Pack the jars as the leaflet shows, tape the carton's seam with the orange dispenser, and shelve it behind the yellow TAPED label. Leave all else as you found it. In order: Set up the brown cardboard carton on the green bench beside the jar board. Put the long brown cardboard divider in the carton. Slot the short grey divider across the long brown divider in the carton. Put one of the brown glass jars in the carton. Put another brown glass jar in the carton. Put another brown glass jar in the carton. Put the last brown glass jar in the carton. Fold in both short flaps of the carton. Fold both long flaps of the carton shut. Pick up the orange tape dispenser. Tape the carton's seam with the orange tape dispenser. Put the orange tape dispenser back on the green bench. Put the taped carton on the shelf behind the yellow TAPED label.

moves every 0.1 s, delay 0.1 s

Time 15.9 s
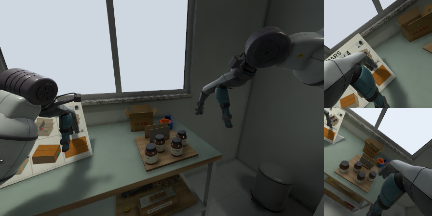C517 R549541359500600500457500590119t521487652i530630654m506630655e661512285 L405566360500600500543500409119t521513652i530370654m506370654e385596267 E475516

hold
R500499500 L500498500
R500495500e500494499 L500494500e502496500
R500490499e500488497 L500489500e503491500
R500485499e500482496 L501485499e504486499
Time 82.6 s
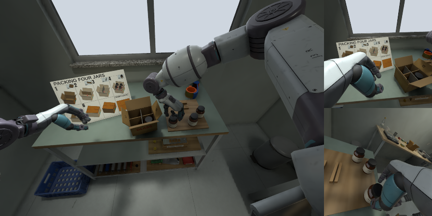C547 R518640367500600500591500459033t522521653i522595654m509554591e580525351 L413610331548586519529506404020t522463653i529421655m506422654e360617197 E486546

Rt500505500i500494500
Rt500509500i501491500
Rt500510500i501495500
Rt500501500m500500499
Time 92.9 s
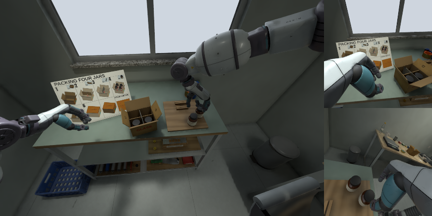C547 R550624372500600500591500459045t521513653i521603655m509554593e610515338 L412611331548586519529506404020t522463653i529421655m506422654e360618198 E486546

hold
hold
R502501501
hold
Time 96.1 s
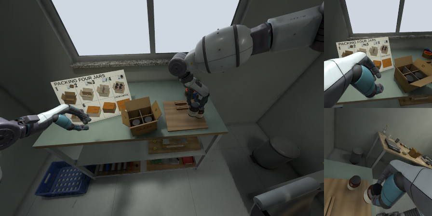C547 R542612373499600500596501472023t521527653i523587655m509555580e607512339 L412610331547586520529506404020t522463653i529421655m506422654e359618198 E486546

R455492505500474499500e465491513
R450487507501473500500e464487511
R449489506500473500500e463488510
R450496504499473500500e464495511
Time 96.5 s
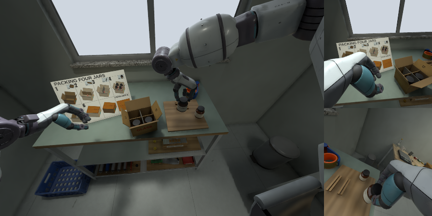C547 R525609375500600500600500506023t521527653i523587655m509555579e592508344 L412610331547586519528506404020t522463653i529421655m506422654e360618197 E486546

R449488507501473501500e467489506
R450494506500473501500e468493506
R450490507501473501500e471491504
R451491506501473501500e472492503
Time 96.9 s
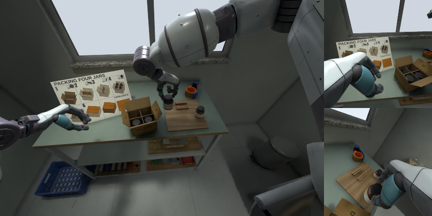C547 R503605377500600500590500544023t521527653i523587655m509555579e578504346 L412610331547586519529506404020t522463653i529421655m506422654e360618198 E486546

R452492505500473501500
R452489506500474501500
R458500504500477501500
R465510504501480501500
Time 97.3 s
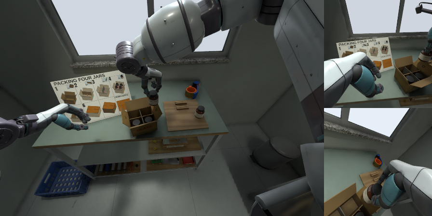C547 R483602379501600499567500575023t521527653i523587655m509555579e567502347 L413610331548586519528506404020t522463653i529421655m506422654e360618198 E486546

R479523504501488501500
R491533502e490517507
R498526501e495513505
R501510501500500501500e499505501
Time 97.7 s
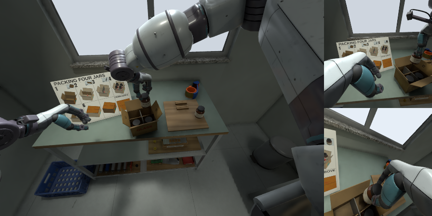C547 R475612379501600500555500584023t521527653i523587655m509555579e562507349 L413610331548586519529506404020t522463653i529421655m506422654e360618197 E486546

Re502499499
R501500499
R501504498
R500508498500499501500
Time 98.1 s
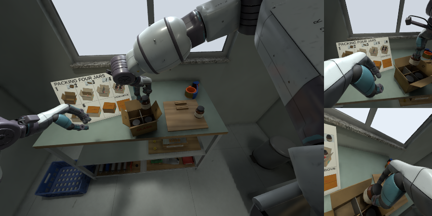C547 R475613380500600500555500584023t521527653i523587655m509555579e562508349 L413611331548586519528506404020t522463653i529421655m506422654e360618198 E486546

R500516496500498501500
R501521496
R501519497
R500522498
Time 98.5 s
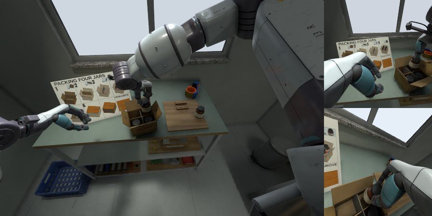C547 R475621379499600500553500585023t521527653i523587655m509555579e562512350 L413611331548586519529506404020t522463653i529421655m506422654e360618197 E486546

R499526498
R499530499
R499531501e490517504
R500528501
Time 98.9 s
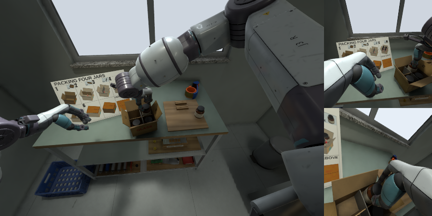C547 R475632378500600500553501585023t521527653i523587655m509555579e559520352 L413611331548586519529506404020t522463653i529421655m506422654e360618197 E486546

R500522500
R501517500
R501512500
R500506500
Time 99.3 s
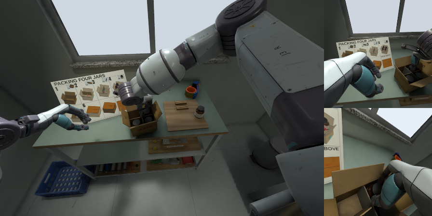C547 R475641379499600500553500585023t522527653i522587655m509555579e557524353 L412611331548586519529506404020t522463653i529421655m506422654e360618198 E486546

hold
R500503501
hold
hold
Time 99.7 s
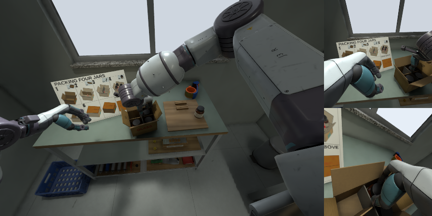C547 R475642379499600500554500584023t522527653i522587655m509555579e556525354 L412611331548586519529506404020t522463653i529421655m506422654e360618198 E486546

hold
R500499500500500500500
hold
hold
hold
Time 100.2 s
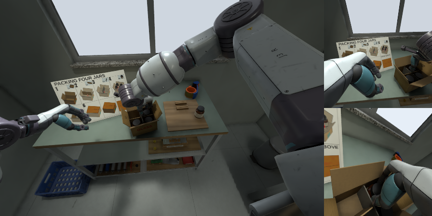C547 R475642379499600500554500584023t522527653i522587655m509555579e556525353 L413611331548586519529506404020t522463653i529421655m506422654e360618197 E486546

R500500500t500508499i501491498
Rt500502500i500498500
Rt500499500i500501500
hold
Rt500499500i500501500
